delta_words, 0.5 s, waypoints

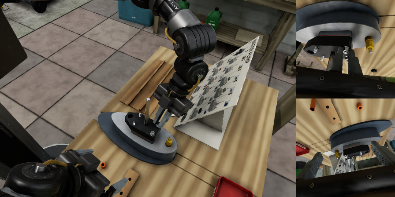R -85 476 159, 35 81 47, -80 0 60, 110. L 64 524 327, -35 89 -31, 67 0 -74, 12. Base. Camera 1468, 4 77 63, 100 -5 0

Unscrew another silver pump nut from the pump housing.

R near 1 L left 1 down 1 near 1 ccw 18 close 12 B500500500
